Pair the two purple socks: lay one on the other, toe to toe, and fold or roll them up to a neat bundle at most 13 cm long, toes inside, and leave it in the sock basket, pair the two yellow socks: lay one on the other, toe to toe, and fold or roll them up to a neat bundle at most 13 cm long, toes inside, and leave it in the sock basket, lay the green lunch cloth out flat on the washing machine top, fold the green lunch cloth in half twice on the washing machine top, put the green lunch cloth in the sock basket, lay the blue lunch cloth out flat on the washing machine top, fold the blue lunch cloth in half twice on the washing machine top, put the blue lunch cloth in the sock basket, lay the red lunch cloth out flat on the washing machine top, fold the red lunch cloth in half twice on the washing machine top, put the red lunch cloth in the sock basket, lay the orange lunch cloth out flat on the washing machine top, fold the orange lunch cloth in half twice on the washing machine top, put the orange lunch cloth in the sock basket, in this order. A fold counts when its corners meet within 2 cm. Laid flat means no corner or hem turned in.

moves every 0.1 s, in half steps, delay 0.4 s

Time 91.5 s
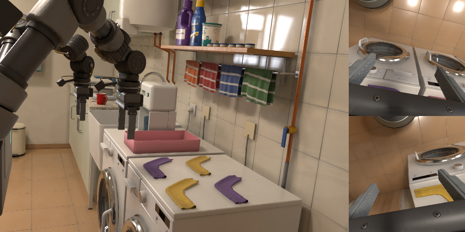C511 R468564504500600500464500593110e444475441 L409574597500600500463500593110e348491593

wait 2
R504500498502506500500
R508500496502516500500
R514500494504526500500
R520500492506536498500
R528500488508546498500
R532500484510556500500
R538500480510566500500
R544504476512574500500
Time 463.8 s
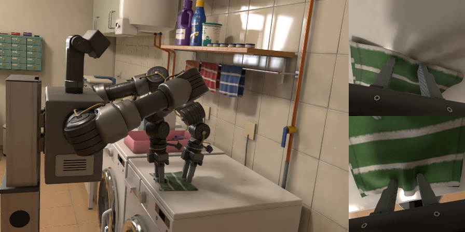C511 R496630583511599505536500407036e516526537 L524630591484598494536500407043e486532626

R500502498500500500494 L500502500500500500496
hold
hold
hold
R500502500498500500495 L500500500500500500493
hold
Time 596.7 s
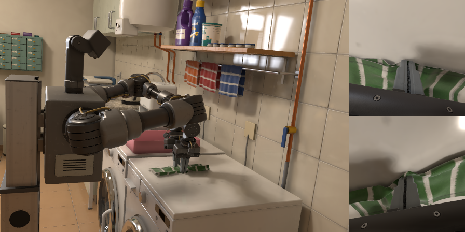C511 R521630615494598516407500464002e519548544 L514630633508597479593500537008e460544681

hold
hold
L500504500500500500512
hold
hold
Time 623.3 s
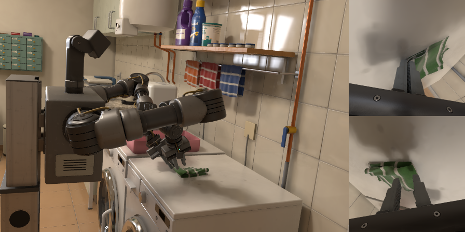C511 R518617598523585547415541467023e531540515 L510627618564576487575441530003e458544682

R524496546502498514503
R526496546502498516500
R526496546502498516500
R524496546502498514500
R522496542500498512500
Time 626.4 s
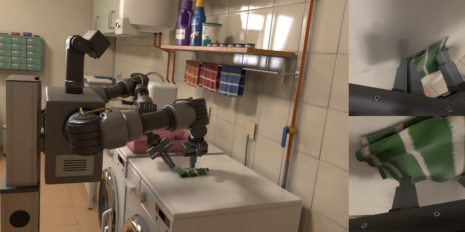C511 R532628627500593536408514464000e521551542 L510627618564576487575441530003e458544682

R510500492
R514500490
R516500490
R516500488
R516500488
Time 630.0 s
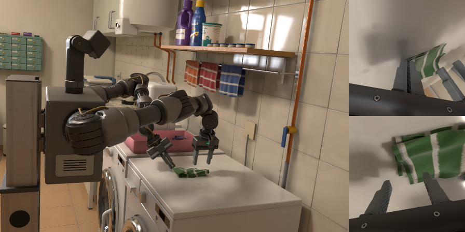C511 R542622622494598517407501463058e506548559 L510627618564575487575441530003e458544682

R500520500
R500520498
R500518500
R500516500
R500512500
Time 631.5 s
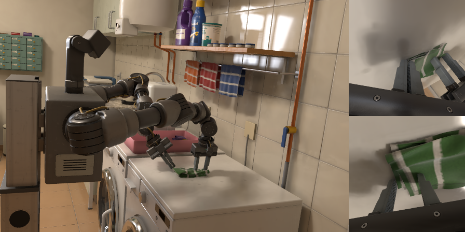C511 R541630622494599516407500464039e508551558 L510627618564575487575441530003e458544682

R494500496500500500492
R494500496
R492500498500500500494
R492500498
R492502496500500500495
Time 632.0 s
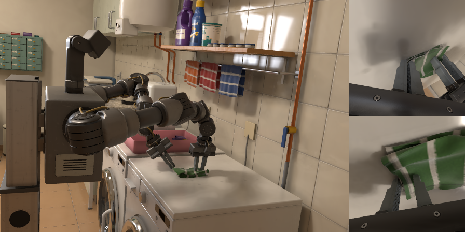C511 R539630621494599516407500464018e510550556 L510627618564575487575441530003e458544682

R492502496
R492504496
R494504496
R492504496
hold
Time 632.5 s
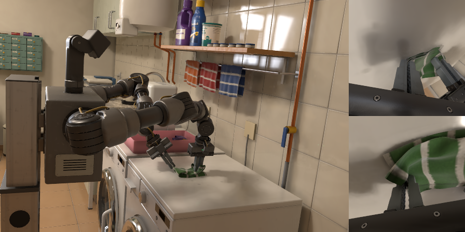C511 R537629620494599516407500464006e511548554 L510627618564575487575441530003e458544682

hold
hold
hold
hold
R502504498 L502500498
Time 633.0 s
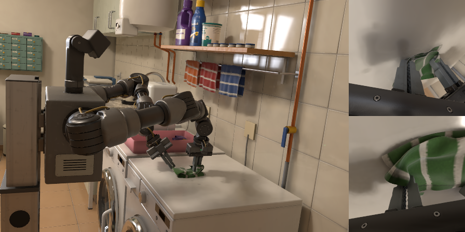C511 R536629620494599516407500464005e512548553 L510627618564575487575441530003e458544682

R506504498500500500500 L506500498
R512504494502500498500 L514500496
R518504492502500496500 L520500494
R526504490502500496500 L526500490
R530504490502500494500 L528500488
R534504488502500494500 L530500488
R534502488502500494500 L532500488
R536504488502500492500 L534500488
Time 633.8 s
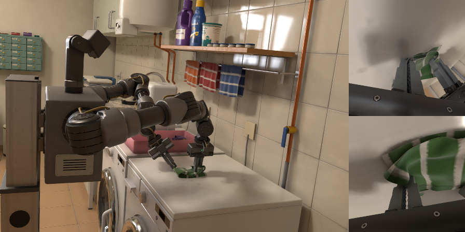C511 R538629619496598517407502464005e514548551 L513627617564576487575441529003e460544681

R536504488502500492500 L534500488
R534502488502500492500 L532500488
R532502488502500494500 L528500490
R528502490502500494500 L526500490e512496486
R526502492502500496500 L522500492
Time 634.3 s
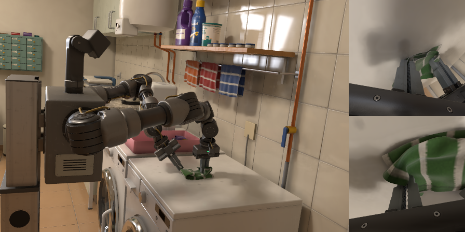C511 R546629616501598519407508464005e516548548 L521627613564576487575441530003e464545677

R518502494502500496500 L516500494
R512502496 L510500496498500500510
R506502498 L504500498498500500506
L500498500500500500509
hold
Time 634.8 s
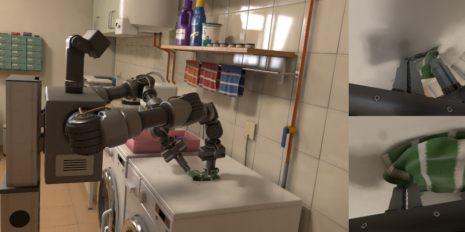C511 R552629614505598520408512464005e518548546 L527627611564576487575441529003e467544674

L498496502500500500512
L498496502
L498496502
L494494504500500502500
L490492510500500504500
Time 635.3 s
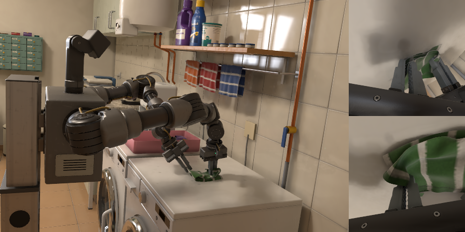C511 R554629613506598521408514464005e518548545 L528627611564575487575441530019e467544674

L486488516498500506500
L482486522496500508500
L480484526496500510500
L478484526496500512500
L480484524496500512500
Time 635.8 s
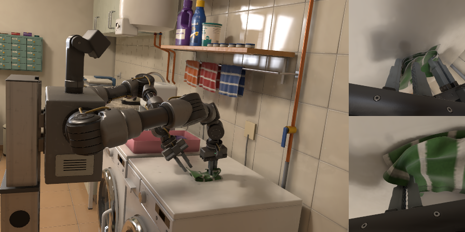C511 R554629613506598521408514464005e518548545 L527625612563576486576442530020e466543675

R500500500 L484482524494500512500
R500498500 L486482522494500512500
R498498500 L490482520496500512503e476478512
R496494498500500500495 L490480518496500512500e478478510
R496490496 L488478518494500512504e476482512
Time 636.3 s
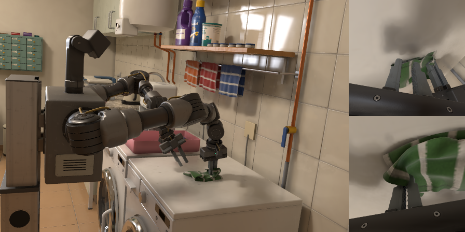C511 R554629613506598521408514464005e518548545 L522621618557581484581450532020e459539681

R494488496 L488474518494500512500
R490488498 L488476520494502512500
R490484498 L488474518492502512500
R490482496 L488476518492500512500
R490482494 L490474518492500512500
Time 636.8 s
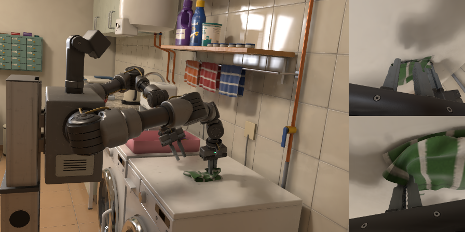C511 R553628613506598521408514464004e519547544 L519617623548585480585460534024e452535684

R488482494 L490476516494502512503
R488482494 L490476514494502512500
R488484496 L490478512494500512503
R490484496 L492478512494500510500
R490486496 L492482510494500510500
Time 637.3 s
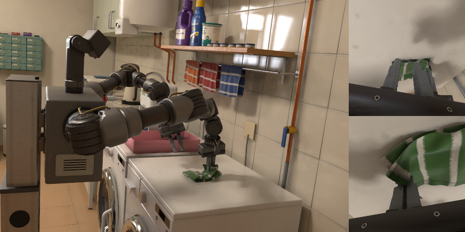C511 R551624612506598521408514464003e519543542 L516610628539588474589472536024e446532688

R492488496 L494484510494500508500
R492490496 L496488508496500506503
R496492498 L498492506498500504500
R496494498 L498494502
hold
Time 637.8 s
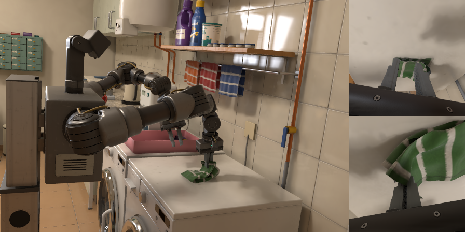C511 R548620611506598521408514464003e520540539 L513604631529590468592483536028e443530689

hold
hold
R500496500
R498490500500500498500
R496480498
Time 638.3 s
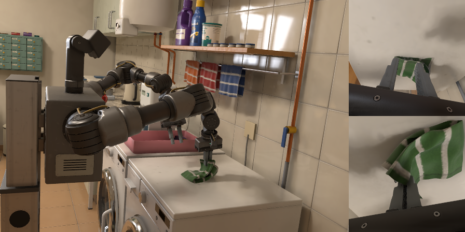C511 R547618610506598521408514464003e520539539 L513603632527590467592486536031e442529689

R496474496502500496500
R496466494502500494500
R496462492500500494500
R494456494500500494500
R494454494500500494500e490462490
R496452494500502492500
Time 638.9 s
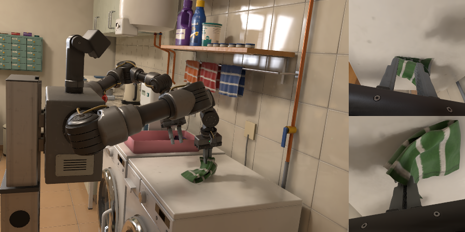C511 R546614610509597521408516464003e520535537 L513603632527590467592486536031e442529689

R498452494500502492500
R498454496502500492500
R502456496502500492500
R504460496500500490500
R506460498500500490500
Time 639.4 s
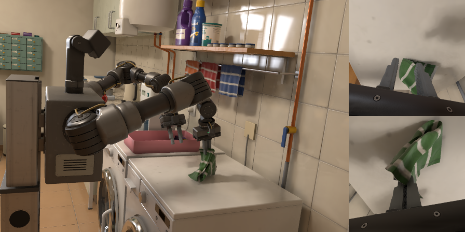C511 R545603608515597521409522465003e518526534 L513603632527590467592486536031e442529689

R510460502502500488500
R514458502504502486500
R518458502504502484500
R520458502504502484500 L500500500
R522458504504500484500
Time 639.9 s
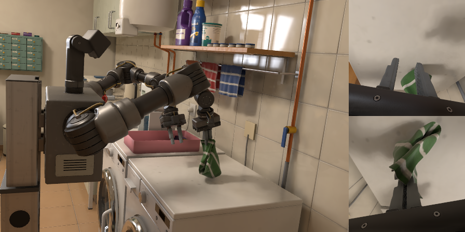C511 R546592608522595522411529465003e515520532 L513603632527591467592486536031e442529689

R524458504504502482500
R526456506504502482500
R526458506504502482500e480476504
R528458506504502482500
R526460506504502484500
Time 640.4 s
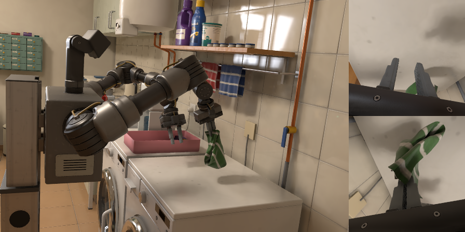C511 R551582609535590525415542467003e513514531 L513603633527591467592486536031e442529689

R526460508502500484500
R524462508502500486500
R524462510504502486500
R524460510504502486500
R528460510502502486500
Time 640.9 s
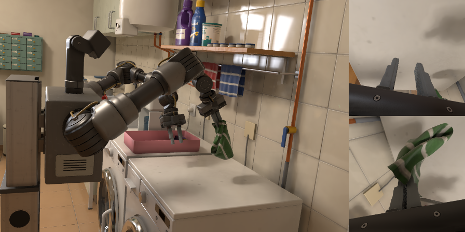C511 R557572610547584527421554470003e509510532 L513603633527590467592486536031e442529689

R528460510502502486500
R528464510502502488500
R526468510502502490500
R520476508502502492500
R512482506502502494500
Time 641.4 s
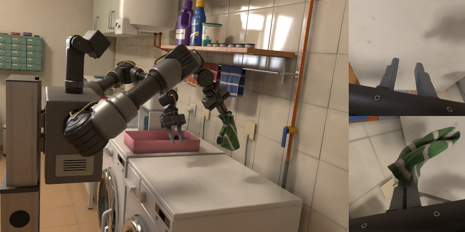C511 R564562613558577528428564472003e505508535 L513603632527591467592486536031e442529689

R506490502502500496500
hold
hold
hold
hold
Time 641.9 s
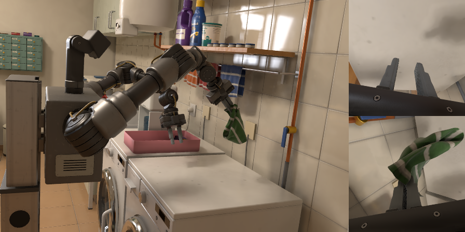C511 R569555615563572528433569474003e503508538 L513603633527591467592486536031e442529689

hold
hold
hold
hold
hold
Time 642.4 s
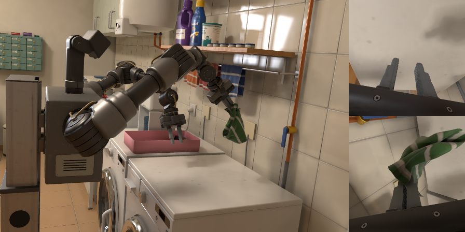C511 R569555615563572529433569474003e503508538 L513603633527591467592486536031e442529689

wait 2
R496502498
R492504496498500502500 L502500500
R484508492498500506500 L504498500500500502500
R478514490498500510500 L504498500
R472520484498500512500 L506498502502500502500
R464526482496498514500 L508498502504500502503
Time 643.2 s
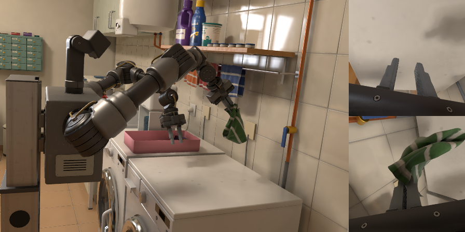C511 R569556614563572528433569474003e503508537 L513603633527590467592486536031e442529689

R458528480496498516500 L512498500e510486488
R456532478494500520500 L512498500504500502500
R452534476494500520500e508496482 L512498502
R450538474494498522500e510496480 L512498504504500502500
R448540474494498522500 L514498504504498502500
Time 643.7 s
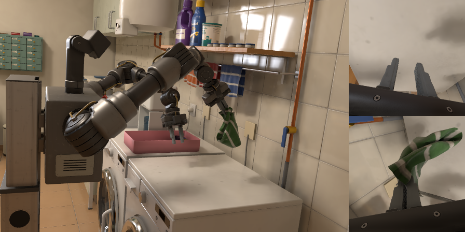C511 R561561611555579527426561471003e505507533 L515602633525592468592487536032e444528687

R446540474494498524500 L516498502504498502500
R446540474494498524500 L516498502504500502500
R448542474494500524500e508498484 L516498502506500504503
R452544474492500524500e506498488 L516496502
R454540474492498524500 L516496502504500502500
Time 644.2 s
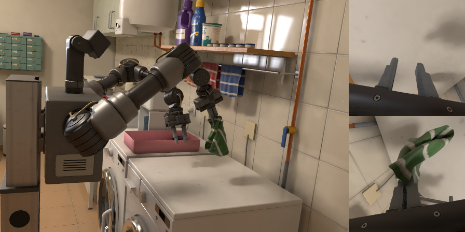C511 R548570605539589523417545468003e508507528 L518602634524593472592488537034e448526684

R458540478492498524500 L514498504504500502500
R462540480494498522500 L514500504506498504500
R470538484494500518500 L514498504
R476536484494500516500 L514496502504500502500
R480532486494500516500 L514496502504500502500
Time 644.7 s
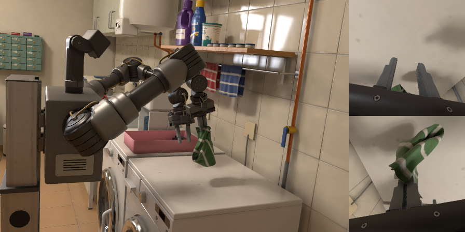C511 R536581598520596518410526465003e512508525 L522601634521594475593489536037e452524679

R482532488494500518500 L512498502504500502503
R488534490494500516500 L512498502504500502500
R490532492494500514500 L508500502
R492520494496500510500 L506498502
hold
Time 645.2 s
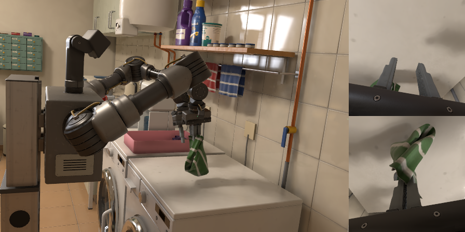C511 R530590595505599513407510464003e516514524 L526601635519596479593489536037e456523675

hold
L498500498
hold
hold
hold
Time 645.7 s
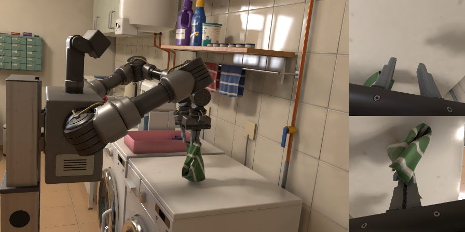C511 R528594594498599511407502464003e518517525 L527601636519596480593490536040e457522674

R498512498498500502500 L502500500502500500500
R498524496498500504500 L504498502502498502500
R502532496 L506498500
R508530498 L504500500
R512528502
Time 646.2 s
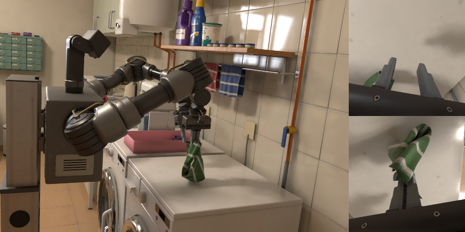C511 R528595594498599510407502464003e518518525 L527601635519596480593489536040e457522674

R516526506
R522526508
R526528508
R530526508
R532526510
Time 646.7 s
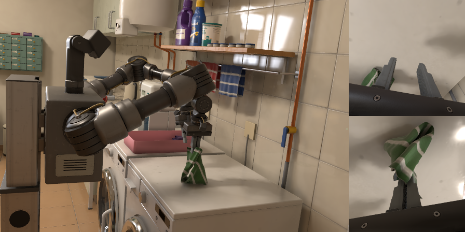C511 R530602594497599510407500464003e520523526 L528601636518596481592490537040e458522673

R534526510
R532524512
R530526510500500500500
R530524510
R530526510
